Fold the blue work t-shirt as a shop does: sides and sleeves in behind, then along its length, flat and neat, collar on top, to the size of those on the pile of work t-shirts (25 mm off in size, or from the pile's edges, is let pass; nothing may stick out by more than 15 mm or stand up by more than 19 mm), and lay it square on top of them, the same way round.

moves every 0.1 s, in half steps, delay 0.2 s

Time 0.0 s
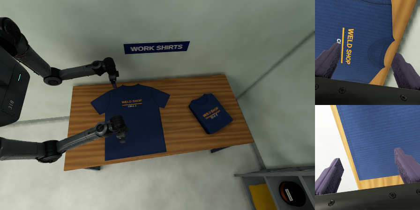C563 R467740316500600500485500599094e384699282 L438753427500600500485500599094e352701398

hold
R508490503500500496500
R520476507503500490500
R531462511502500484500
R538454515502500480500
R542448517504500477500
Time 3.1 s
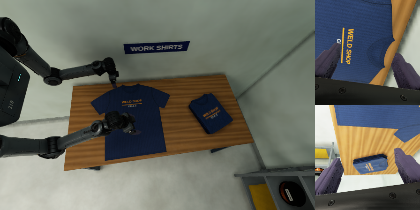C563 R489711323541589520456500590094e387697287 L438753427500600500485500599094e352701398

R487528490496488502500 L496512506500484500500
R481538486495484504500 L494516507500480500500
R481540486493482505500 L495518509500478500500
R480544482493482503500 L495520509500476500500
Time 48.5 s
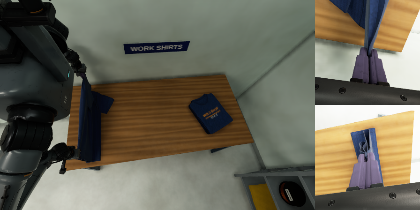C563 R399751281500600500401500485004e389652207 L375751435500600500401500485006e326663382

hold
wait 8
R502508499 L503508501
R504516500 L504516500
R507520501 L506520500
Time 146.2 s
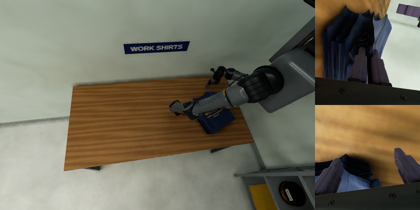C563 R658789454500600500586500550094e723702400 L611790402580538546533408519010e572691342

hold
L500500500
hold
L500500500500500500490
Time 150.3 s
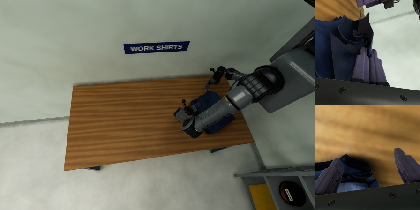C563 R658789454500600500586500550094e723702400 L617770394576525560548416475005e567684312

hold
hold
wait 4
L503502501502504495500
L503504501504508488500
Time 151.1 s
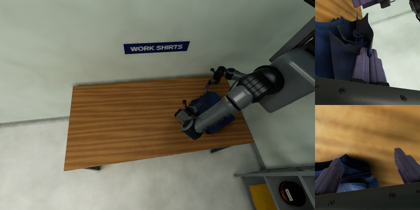C563 R658789454500600500586500550094e723702400 L617769394576524560548417473005e567684311

L502504506501510482500
L504504505500512478500
L504506505502510478500
L504506505502510478500
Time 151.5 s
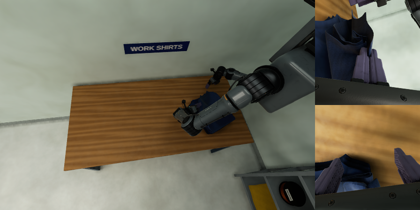C563 R658789454500600500586500550094e723702400 L618770394581515556537412470005e567687322

L503504503501508480500
L500502504500506485500
hold
L501500502501502497500
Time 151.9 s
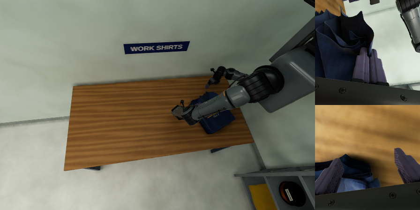C563 R658789454500600500586500550094e723702400 L619771395586502551521408467005e570690337

hold
hold
hold
hold
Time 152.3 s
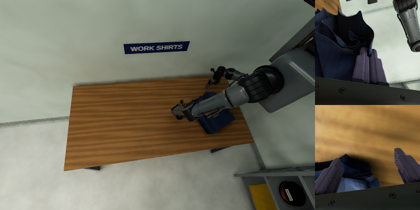C563 R658789454500600500586500550094e723702400 L619771395587500550519408467005e571690339

hold
L500500500500500500514
L500500500500500500507
hold
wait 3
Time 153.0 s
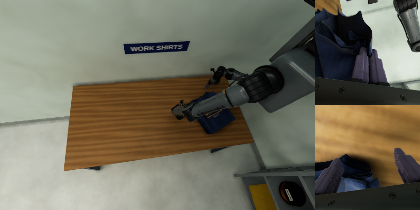C563 R658789454500600500586500550094e723702400 L619771395587500550519408467018e571690339

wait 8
L500500500500500500494
L500500500500500500494
L500500500500500500494
hold
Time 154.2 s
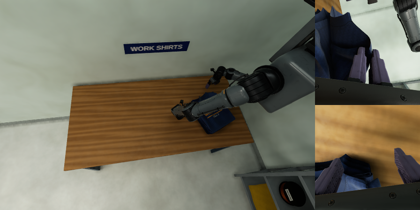C563 R658789454500600500586500550094e723702400 L619771395587500550519408467012e571690339

hold
hold
hold
hold
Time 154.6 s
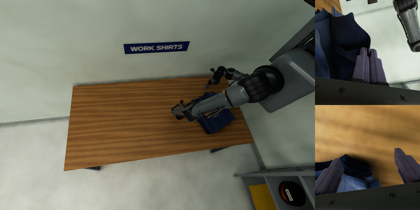C563 R658789454500600500586500550094e723702400 L619771395587500550519408467004e571690339

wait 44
R497490497 L502494495501500502500
R495480493 L505488491504498505500
R491474489 L504484488509498507500
R491472489 L505482487512500508500
R489470489 L508480488512500508500
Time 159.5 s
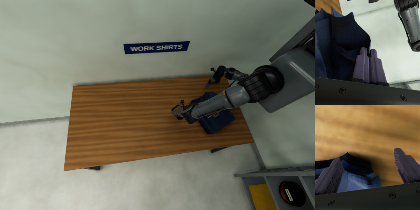C563 R657785452500600500586500550094e723702399 L619769394586501551522410463004e569689333

R488468486 L509480485514498507500
R487468484 L509478481515498509500
R484468483 L509476481515500511500
R482468483 L509476481517500510500e493488457
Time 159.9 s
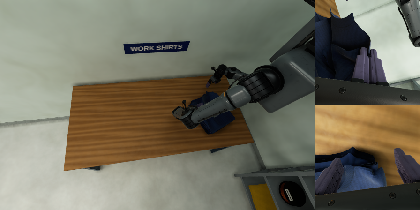C563 R654778449500600500586500550094e724702397 L621765391586502551528415455004e566686324

R482470482 L511476480517498510500e498490458
R483474479 L512476478517498510500
R480476478 L512474476517500510500
R478478479 L512476476517500510500
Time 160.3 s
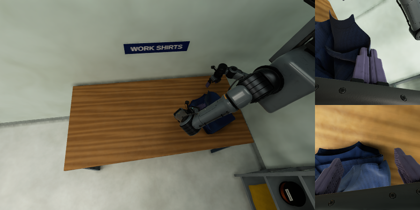C563 R650772445500600500586500550094e724702396 L624759386585502552536425445004e565683315

R476478478 L515476474516500508500
R477482475499500503500 L515476474516500508500
R476482478 L515476474516500508500
R474482474497500503500 L516476472516500508500
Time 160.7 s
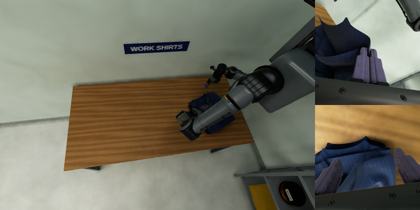C563 R645767440499600500586501550094e723702395 L627754381585502552541435436004e563679307

R472482475498500505500 L515478472516500508500
R473486472498500505500 L515478472515500509500
R474488474498500505500 L516480472514500507500
R475488476496500506500 L515480472514500507500
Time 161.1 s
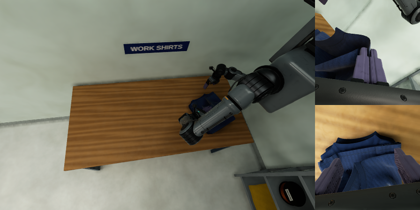C563 R639763434496600498586504550094e721702393 L631749375585502552545446429004e561675301

R475490476496500506500 L515482472514500507500
R475492476497500503500 L515482472511500506500
R476494478497500503500 L515484474510500504500
R476494479498500505500 L512486478510500504500
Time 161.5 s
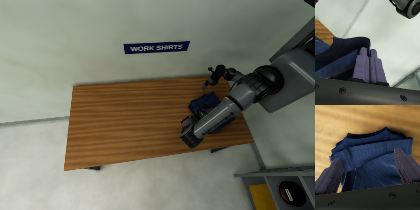C563 R634761429492600496586509550094e719702391 L634745368585502553548456424004e560671297

R478496479498500505500 L511486480509500505500
R482498482498500505500 L511488480509500505500
R483500485497500503500 L510492483508500503500
R492500490 L505496491
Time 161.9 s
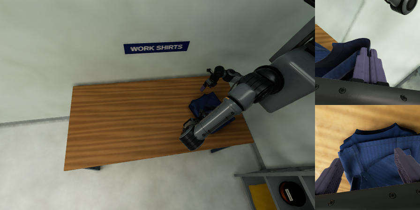C563 R629760424489599494586513550094e717701389 L637742364585501553550464421004e559668294

L501498497
hold
R500500500
hold
hold
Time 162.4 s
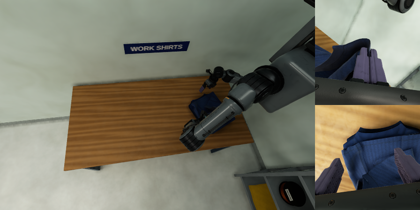C563 R628760423488599493586514550094e716701389 L637741362585501553550465421004e559667293

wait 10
R497506497500500500493
R494512492501500497484
R491516489503500497500
R491518489503500497473
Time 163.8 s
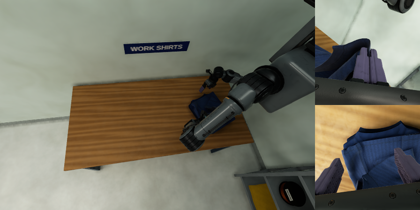C563 R628761422489599493586513550094e716701390 L637742362585501553550465421004e559667294

R492522486504500494500
R494524485504500494485
R493524483502500495500
R491526482502500495489
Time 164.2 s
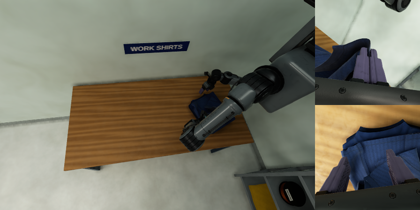C563 R626765420493600496586508550060e715702395 L637742362585501553550465421004e559667294

R490530480502500495500
R492530480502500495490
R492532480503500497500
R492532480503500497490
